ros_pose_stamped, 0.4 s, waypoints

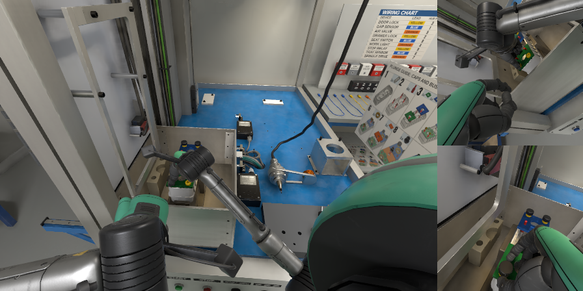R 522 -197 981, 29 29 -91, 81 -58 8, 15, tips 15 26 124, 15 68 126, 6 44 74, -10 40 66, -22 39 60. L 319 -62 1073, 26 25 -93, -83 55 -9, 0, tips 33 -78 95, 29 -110 121, 5 -40 64, -10 -37 59, -22 -38 54. Base. Head -36 36. Camera 83 -51 1437, 65 -47 -60, -58 -81 2
right_pose: {position: {x: 0.5217, y: -0.1968, z: 0.9812}, orientation: {x: -0.865, y: -0.456, z: -0.202, w: 0.062}}
right_gripper: {position: 0.0148}
right_thumb: {thumb_x: 0.0154, thumb_y: 0.0259, thumb_z: 0.1241}
right_index: {index_x: 0.0151, index_y: 0.0677, index_z: 0.1256}
right_middle: {middle_x: 0.0064, middle_y: 0.0436, middle_z: 0.0737}
right_ring: {ring_x: -0.0099, ring_y: 0.0402, ring_z: 0.0656}
right_little: {little_x: -0.0216, little_y: 0.0387, little_z: 0.0595}
left_pose: {position: {x: 0.3188, y: -0.0623, z: 1.0726}, orientation: {x: -0.473, y: 0.862, z: 0.046, w: 0.177}}
left_gripper: {position: 0.0000}
left_thumb: {thumb_x: 0.0326, thumb_y: -0.0776, thumb_z: 0.0946}
left_index: {index_x: 0.0287, index_y: -0.1096, index_z: 0.1213}
left_middle: {middle_x: 0.0054, middle_y: -0.0403, middle_z: 0.0643}
left_ring: {ring_x: -0.0097, ring_y: -0.0374, ring_z: 0.0589}
left_little: {little_x: -0.0222, little_y: -0.0378, little_z: 0.0540}
base: {forward: 0.0000, left: 0.0000, turn_left: 0.000}
head: {pan: -0.621, tilt: 0.620}

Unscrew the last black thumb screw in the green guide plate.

right_pose: {position: {x: 0.5219, y: -0.1966, z: 0.9800}, orientation: {x: -0.876, y: -0.432, z: -0.207, w: 0.057}}
right_gripper: {position: 0.0152}
right_thumb: {thumb_x: 0.0152, thumb_y: 0.0258, thumb_z: 0.1241}
right_index: {index_x: 0.0149, index_y: 0.0675, index_z: 0.1256}
right_middle: {middle_x: 0.0064, middle_y: 0.0438, middle_z: 0.0742}
right_ring: {ring_x: -0.0099, ring_y: 0.0402, ring_z: 0.0654}
right_little: {little_x: -0.0213, little_y: 0.0387, little_z: 0.0596}
left_pose: {position: {x: 0.3190, y: -0.0625, z: 1.0726}, orientation: {x: -0.473, y: 0.862, z: 0.046, w: 0.177}}
left_thumb: {thumb_x: 0.0328, thumb_y: -0.0779, thumb_z: 0.0950}
left_index: {index_x: 0.0293, index_y: -0.1090, index_z: 0.1213}
left_middle: {middle_x: 0.0054, middle_y: -0.0403, middle_z: 0.0642}
left_ring: {ring_x: -0.0095, ring_y: -0.0376, ring_z: 0.0596}
left_little: {little_x: -0.0221, little_y: -0.0378, little_z: 0.0540}
base: {forward: 0.0000, left: 0.0001, turn_left: 0.000}
